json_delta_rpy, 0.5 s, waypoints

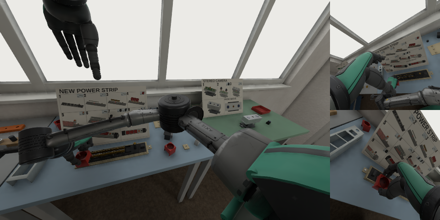R 525 42 94, -1 -4 -100, 93 -36 1, 38, tips 15 20 124, 24 73 125, 6 73 125, -10 41 57, -22 42 51. L 491 -73 425, 0 0 -100, -100 0 0, 96, tips 15 12 123, 21 -106 124, 4 -106 125, -13 -107 122, -28 -104 102. Base. Camera 144 -52 509, 66 -51 -55, -57 -82 9

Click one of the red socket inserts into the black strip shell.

{"right": {"position": {"x": 37.7, "y": -36.1, "z": -19.5}, "rotation": {"roll": -2.2, "pitch": 0.4, "yaw": 3.3}, "grip": 0.24, "thumb": {"thumb_x": 2.2, "thumb_y": 20.4, "thumb_z": -4.6}, "index": {"index_x": -0.8, "index_y": -11.4, "index_z": -2.2}, "middle": {"middle_x": -0.3, "middle_y": -10.5, "middle_z": -3.0}, "ring": {"ring_x": -1.0, "ring_y": 0.9, "ring_z": -0.9}, "little": {"little_x": 0.5, "little_y": -0.4, "little_z": 0.6}}, "left": {"position": {"x": -0.3, "y": -0.1, "z": 0.7}, "rotation": {"roll": 0.1, "pitch": -0.1, "yaw": 0.1}}, "base": {"forward": 0.0, "left": -0.2, "turn_left": 0.0}}
